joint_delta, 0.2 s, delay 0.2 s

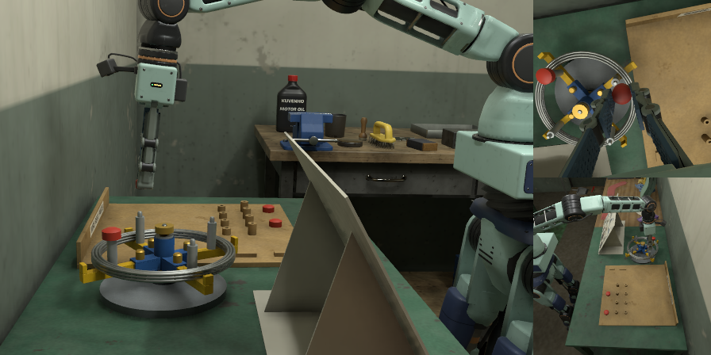R joints 9 64 41 51 -39 70 18, 719 93 1027, 10 1 -99, 11 -99 0, 26. Torso joints 456. Base. Camera 640 1147 1249, -12 -97 -21, -99 11 4

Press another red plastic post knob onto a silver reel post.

R480515496472500508498488 B500500500
